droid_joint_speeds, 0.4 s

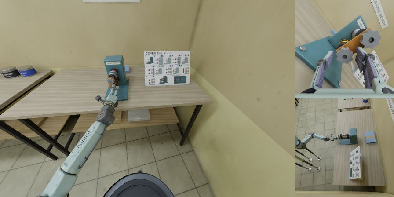R joints -82 62 89 121 1 -33 63, 854 111 95, 100 -9 0, -6 -58 81, 64. Torso joints 619. Base. Head -12 40. Camera 239 -17 508, 75 -15 -64, -20 -98 0

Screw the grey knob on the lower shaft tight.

[0.00, -0.01, 0.00, 0.00, 0.00, 0.00, 0.00, 0.80, 0.000, 0.000, 0.000, 0.000, 0.00, 0.00]
